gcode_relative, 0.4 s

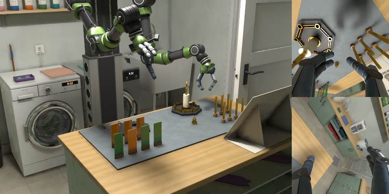R 846 -223 1294, 80 -4 -59, 53 -41 74, 126, tips 0 -75 146, 12 74 147, -12 74 147. L 528 368 1015, 18 -21 -96, 85 52 5, 30, tips 0 24 145, 12 -24 146, -12 -24 146. Base. Camera 1844 -884 1573, -80 50 -32, 54 84 -2

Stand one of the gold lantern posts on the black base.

T1 G91 G1 X0.2 Y-0.3 Z-0.1
T2 G91 G1 X58.2 Y3.0 Z-19.8 A8.1 B7.7 C-3.1 S23.1
T2 M100 (thumb) 0.0 -1.8 0.2
T2 M100 (index) 0.0 2.1 0.1
T2 M100 (middle) 0.0 2.5 0.1
